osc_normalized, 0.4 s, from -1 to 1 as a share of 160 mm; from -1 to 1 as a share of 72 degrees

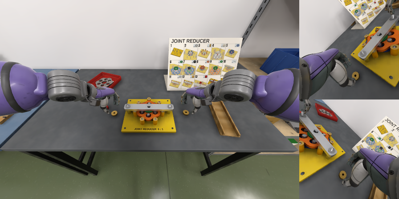R 492 -186 57, 0 -1 -100, 94 34 0, 49, tips 15 15 124, 24 79 125, 6 79 125, -10 40 66. L 490 178 57, 0 0 -100, -94 34 0, 43, tips 15 -19 124, 23 -78 125, 6 -78 125, -10 -40 65. Base. Head 0 45. Camera 182 0 417, 71 0 -71, 0 -100 0

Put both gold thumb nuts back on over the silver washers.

[0.000, 0.000, -0.016, 0.000, 0.000, 0.000, -0.05, 0.000, 0.000, 0.000, 0.000, 0.000, 0.000, 0.000, 0.000, 0.000, 0.000, 0.000, 0.000, 0.000, 0.000, -0.019, 0.000, 0.000, 0.000, -0.04, 0.000, 0.000, 0.000, 0.000, 0.000, 0.000, 0.000, 0.000, 0.000, 0.000, 0.000, 0.000, 0.000, 0.000, 0.000, 0.000, 0.000]
